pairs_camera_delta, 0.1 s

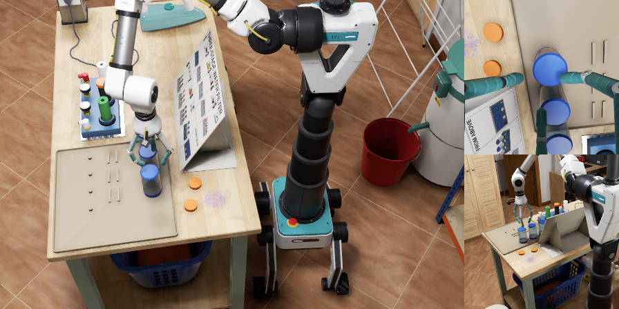R -244 11 1772, -1 61 79, -88 -38 28, 57, tips 0 -35 199, 30 18 199, -30 17 199. Base. Camera 2414, 1 -62 -78

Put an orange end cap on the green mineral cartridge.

position x=+64 y=+55 z=-6 rotation rx=-0.4 ry=-7.2 rz=-9.3 grip=-1 thumb thumb_x=+0 thumb_y=+0 thumb_z=+0 index index_x=-1 index_y=+0 index_z=+0 middle middle_x=+1 middle_y=+0 middle_z=+0 | base forward=+0 left=+0 turn_left=+0.0
